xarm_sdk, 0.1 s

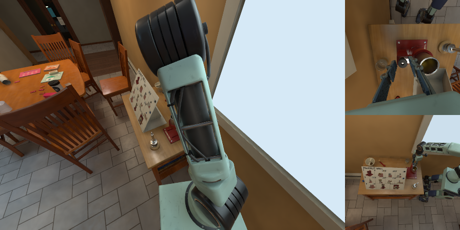R 473 -16 163, -1 1 -100, -57 82 2, 41. Base. Head -8 48. Camera -2 124 699, 66 -9 -74, -13 -99 0
arm.set_servo_cartesian([472.7, -15.7, 162.8, 179.0, -0.1, -145.2])
arm.set_gripper_position(254)
base.move(0.0, 0.0, 0.0)
head.move(-7.7, 47.9)

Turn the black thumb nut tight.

arm.set_servo_cartesian([471.8, -14.5, 162.8, 179.4, 0.2, -115.7])
